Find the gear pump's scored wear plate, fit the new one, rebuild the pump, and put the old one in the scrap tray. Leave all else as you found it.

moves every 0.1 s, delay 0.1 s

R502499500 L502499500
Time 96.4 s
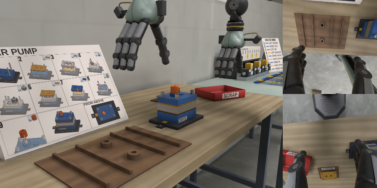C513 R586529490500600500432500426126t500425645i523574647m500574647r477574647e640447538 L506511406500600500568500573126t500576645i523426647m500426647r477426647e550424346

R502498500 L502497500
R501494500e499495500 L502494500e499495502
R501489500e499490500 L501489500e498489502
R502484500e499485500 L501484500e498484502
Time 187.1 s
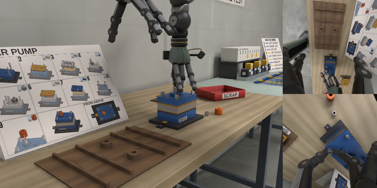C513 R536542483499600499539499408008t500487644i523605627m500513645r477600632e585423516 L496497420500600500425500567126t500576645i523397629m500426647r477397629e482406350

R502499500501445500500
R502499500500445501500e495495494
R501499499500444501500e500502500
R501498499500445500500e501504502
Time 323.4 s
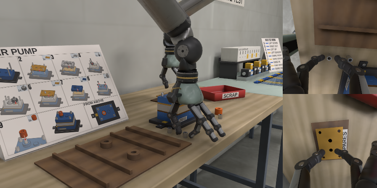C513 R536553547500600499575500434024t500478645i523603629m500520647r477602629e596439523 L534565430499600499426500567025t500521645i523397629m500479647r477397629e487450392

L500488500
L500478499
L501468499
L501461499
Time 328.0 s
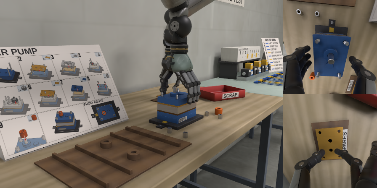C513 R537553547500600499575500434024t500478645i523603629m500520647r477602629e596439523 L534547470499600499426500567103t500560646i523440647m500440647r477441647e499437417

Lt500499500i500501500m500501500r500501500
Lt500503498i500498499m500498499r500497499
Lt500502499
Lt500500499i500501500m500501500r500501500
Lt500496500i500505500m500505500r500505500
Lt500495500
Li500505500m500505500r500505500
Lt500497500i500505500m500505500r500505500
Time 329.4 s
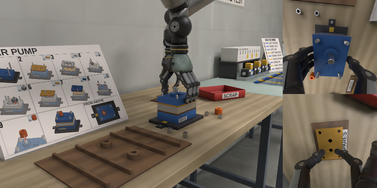C513 R537553547500600499575500434024t500478645i523603629m500520647r477602629e596439523 L534547470499600499426500567083t500552645i523452647m500452646r477452646e499438417

Lt500495500
Lt500489500i500507500m500508500r500508500
Lt500477498i500514499m500516499r500516499
Lt500467495i500520499m500522499r500522499
Lm500520499r500520499
Lt500465493i500519498m500521498r500521498
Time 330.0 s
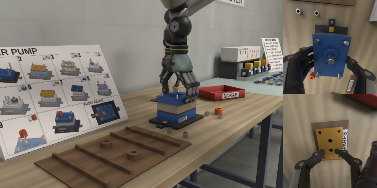C513 R537553547500600499575500434024t500478645i523603629m500520647r477602629e596439523 L534547470499600499426500567078t500549645i523454647m500454647r477454647e499438417

Lm500520498r500520498
Lt500465494
L500498499
L499491499
L499482499
L500474499
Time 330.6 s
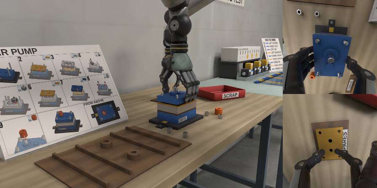C513 R537553547500600499575499434024t500478645i523603629m500520647r477602629e596439523 L533544470499600499426500567078t500549645i523453647m500454647r477454647e498436417

L500470499
L500468498
L500470497
L496477494
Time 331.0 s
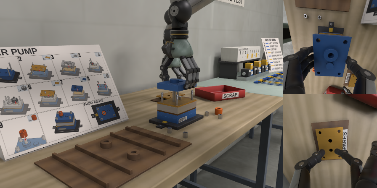C513 R537553547500600499575500434024t500478645i523603629m500520647r477602629e596439523 L533532470499600500426499567078t500549645i523454647m500454647r477454647e496428415

L491485489
L485491485
L481495481e487493481
L475498474e484493474
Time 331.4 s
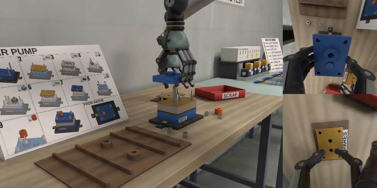C513 R537553547500600499575500434024t500478645i523603629m500520647r477602629e596439523 L528529465499600500426500567078t500549645i523454647m500454647r477454647e493426411

L468498468
L465498462
L466498460
L463498458
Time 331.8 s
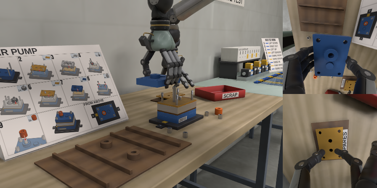C513 R536553547500600499575499434024t500478645i523603629m500520647r477602629e596439523 L512529449499600500426500567078t500549645i523454647m500454647r477454647e483423390

L461498459e489494452
Re497504497 L461498461e493494455
Re495504497 L461499461e495496456
L462499462e498497457
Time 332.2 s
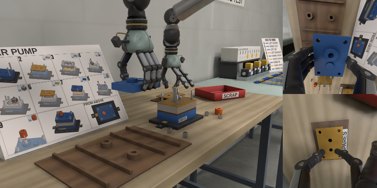C513 R536553547500600499575500434024t500478645i523603629m500520647r477602629e596439523 L494529432499600500426500567078t500549645i523454647m500454647r477454647e479421368

L463499461e501499461
L464499461e503499464
L464499463e504499466
L466500464e505501471
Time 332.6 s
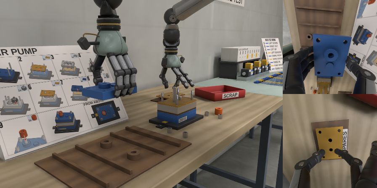C513 R536553546500600499575500434024t500478645i523603629m500520647r477602629e596439524 L477530415500600500426500567078t500549645i523454647m500454647r477454647e480421350

L469502467e505502477
L472511468e504509480
L474520471e502516486
L481530477
